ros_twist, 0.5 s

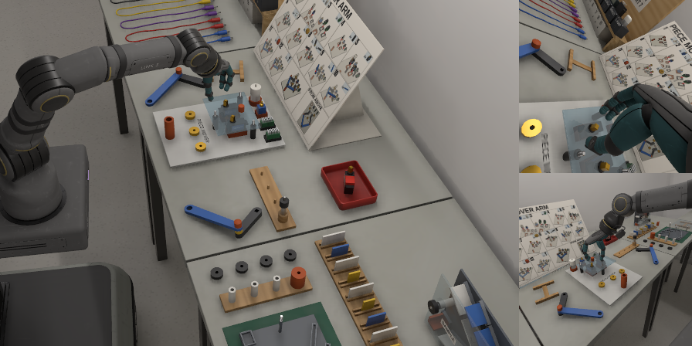R 504 140 100, 1 0 -100, 67 74 1, 38, tips 13 14 104, 18 65 105, 3 64 105. Camera 353 -1159 1134, 14 69 -71, 99 -16 4

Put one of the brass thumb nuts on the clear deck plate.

twist: {linear: {x: -0.057, y: 0.016, z: -0.010}, angular: {x: -0.01, y: 0.00, z: 0.63}}
gripper: {position: 0.038}
thumb: {thumb_x: 0.000, thumb_y: 0.000, thumb_z: 0.000}
index: {index_x: 0.000, index_y: 0.000, index_z: 0.000}
middle: {middle_x: 0.000, middle_y: 0.000, middle_z: 0.000}
